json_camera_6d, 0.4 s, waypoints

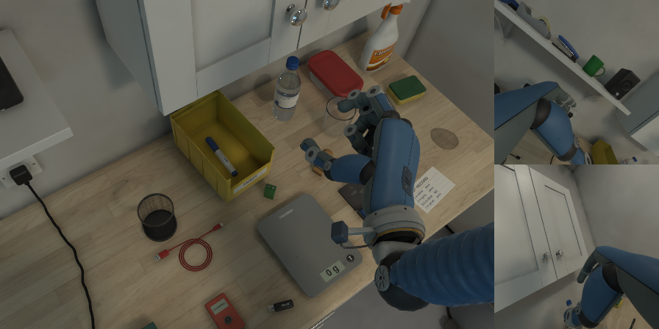R 151 -75 833, -50 -40 77, 60 -80 -3, 45, tips 27 21 198, 30 113 183, 11 70 120, -18 65 107. L -386 238 617, 55 -48 68, 80 54 -27, 154, tips 26 17 196, 37 -167 199, 7 -168 200, -22 -169 194. Camera 1052, 5 -51 -86
{"right": {"position": [0.151, -0.075, 0.833], "rotation": [-0.626, -0.444, -0.641, 0.597, -0.802, -0.027], "gripper": 0.045, "thumb": [0.027, 0.021, 0.198], "index": [0.030, 0.113, 0.183], "middle": [0.011, 0.070, 0.120], "ring": [-0.018, 0.065, 0.107]}, "left": {"position": [-0.386, 0.238, 0.617], "rotation": [0.233, -0.693, -0.683, 0.800, 0.535, -0.270], "gripper": 0.154, "thumb": [0.026, 0.017, 0.196], "index": [0.037, -0.167, 0.199], "middle": [0.007, -0.168, 0.200], "ring": [-0.022, -0.169, 0.194]}}

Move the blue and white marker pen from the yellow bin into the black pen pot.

{"right": {"position": [0.107, -0.072, 0.884], "rotation": [-0.781, -0.184, -0.597, 0.299, -0.949, -0.100], "gripper": 0.028, "thumb": [0.029, 0.038, 0.182], "index": [0.030, 0.111, 0.179], "middle": [0.010, 0.070, 0.120], "ring": [-0.018, 0.065, 0.107]}, "left": {"position": [-0.386, 0.238, 0.616], "rotation": [0.234, -0.692, -0.683, 0.799, 0.537, -0.270], "gripper": 0.154, "thumb": [0.026, 0.017, 0.196], "index": [0.037, -0.167, 0.199], "middle": [0.007, -0.168, 0.200], "ring": [-0.022, -0.169, 0.194]}}
